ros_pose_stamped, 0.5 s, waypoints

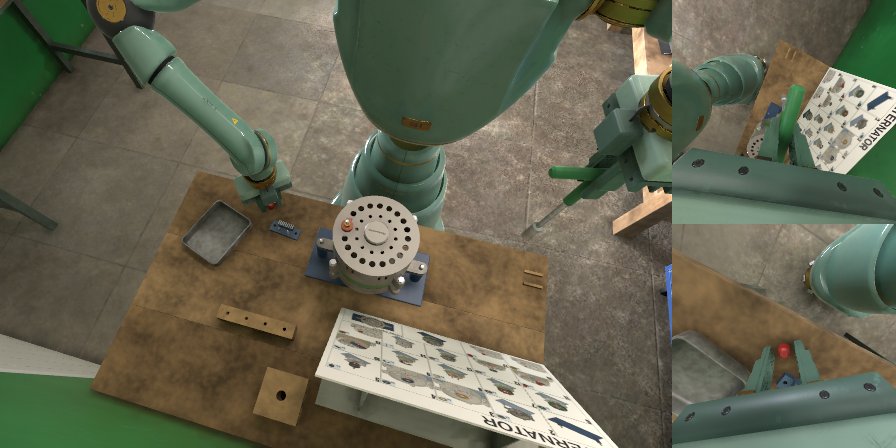R 321 -280 776, 0 0 -100, -66 76 0, 29. L 359 219 1171, 0 -1 -100, 97 23 0, 14. Base. Camera 675 -20 1574, -40 -11 -91, -28 96 0
right_pose: {position: {x: 0.3210, y: -0.2796, z: 0.7762}, orientation: {x: -0.350, y: 0.937, z: 0.001, w: 0.000}}
right_gripper: {position: 0.0292}
left_pose: {position: {x: 0.3590, y: 0.2186, z: 1.1706}, orientation: {x: 0.622, y: 0.783, z: -0.002, w: 0.002}}
left_gripper: {position: 0.0141}
base: {forward: 0.0000, left: 0.0000, turn_left: 0.000}

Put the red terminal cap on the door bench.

right_pose: {position: {x: 0.3216, y: -0.2789, z: 0.7902}, orientation: {x: -0.351, y: 0.936, z: 0.000, w: 0.002}}
right_gripper: {position: 0.0259}
left_pose: {position: {x: 0.3587, y: 0.2184, z: 1.1713}, orientation: {x: 0.622, y: 0.783, z: -0.002, w: 0.002}}
left_gripper: {position: 0.0000}
base: {forward: 0.0000, left: 0.0004, turn_left: -0.001}
